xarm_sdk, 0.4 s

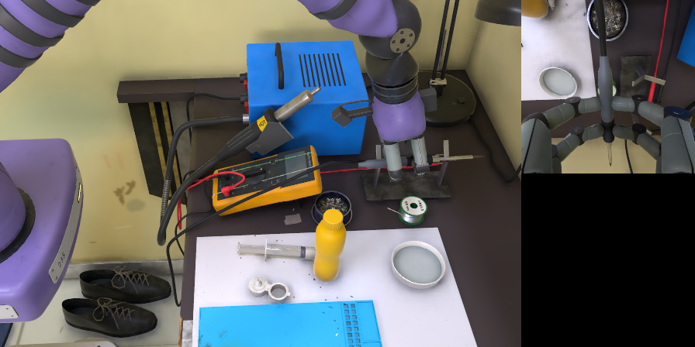R 677 111 886, 24 0 -97, 1 100 0, 9, tips 18 -13 130, 18 11 130, -18 13 131, -18 -14 131. Camera 437 -475 1496, 2 69 -73, 100 -4 -1
arm.set_servo_cartesian([676.6, 110.7, 885.9, 179.8, 14.1, 179.4])
arm.set_gripper_position(58)
arm.move_thumb(18.4, -13.5, 130.3)
arm.move_index(18.4, 11.1, 130.3)
arm.move_middle(-18.4, 12.8, 130.6)
arm.move_ring(-18.4, -13.6, 131.3)

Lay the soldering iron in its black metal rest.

arm.set_servo_cartesian([708.7, 162.1, 874.0, 179.9, 14.6, 178.9])
arm.set_gripper_position(0)
arm.move_thumb(18.4, -6.6, 126.8)
arm.move_index(18.4, 0.1, 125.3)
arm.move_middle(-18.4, -2.2, 121.4)
arm.move_ring(-18.4, 4.4, 118.3)
